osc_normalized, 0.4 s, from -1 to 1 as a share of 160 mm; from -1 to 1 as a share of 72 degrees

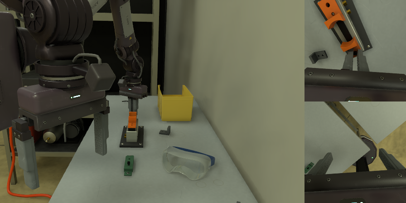R 441 48 254, 0 0 -100, 0 -100 0, 110. L 55 612 88, 1 -1 -100, -99 -13 -1, 9. Base. Camera 751 -150 460, -59 75 -30, 78 62 2

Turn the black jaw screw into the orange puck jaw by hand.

[0.000, 0.000, 0.000, 0.000, 0.000, 0.000, -1.00, 0.000, 0.000, 0.000, -0.001, 0.001, -0.003, 0.71, 0.000, 0.000, 0.000]
